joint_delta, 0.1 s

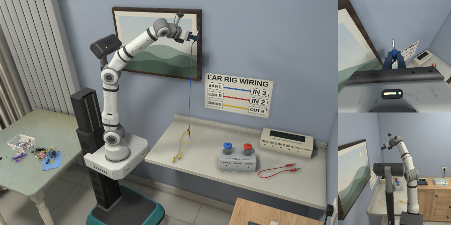R joints -30 2 55 37 68 -34, 431 359 686, 34 84 -42, 93 -37 0, 13. Torso joints 430. Base. Camera 1162 -927 1144, -50 69 -53, 83 56 -6

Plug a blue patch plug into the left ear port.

R501503503502496495487
